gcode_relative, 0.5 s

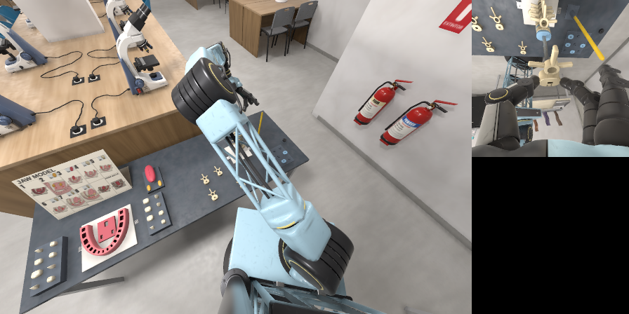R 684 306 412, -26 -42 -87, 68 -72 14, 37, tips 0 -32 175, 30 98 176, 0 29 177, -30 99 175. Camera 9 215 997, 54 9 -84, 16 -99 0

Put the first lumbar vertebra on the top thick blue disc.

G91 G1 X0.8 Y0.0 Z-18.9 A0.0 B0.0 C0.0 S22.6
